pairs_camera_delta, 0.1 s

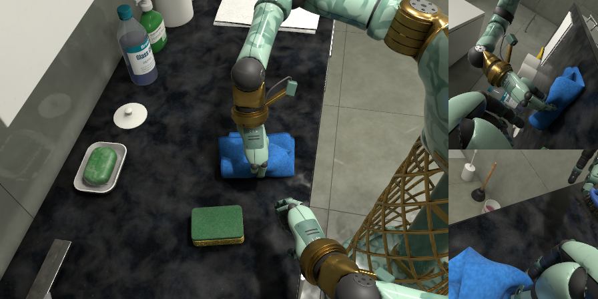R 68 28 825, 8 37 93, 2 93 -37, 0, tips 12 41 104, 13 58 105, 5 39 53. L 100 129 676, -26 27 93, 25 95 -21, 43, tips 13 -2 104, 13 -77 105, 6 -37 62. Camera 724, -7 -59 -81

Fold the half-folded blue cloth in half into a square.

R: position x=+0 y=+9 z=+5 rotation rx=+0.4 ry=-0.2 rz=+0.1 thumb thumb_x=+2 thumb_y=+8 thumb_z=-3 index index_x=+1 index_y=-8 index_z=-2 middle middle_x=+0 middle_y=-1 middle_z=+0 | L: position x=+0 y=+0 z=+0 grip=-1 thumb thumb_x=+0 thumb_y=+0 thumb_z=+0 index index_x=+0 index_y=+0 index_z=+0 middle middle_x=+0 middle_y=+0 middle_z=+0
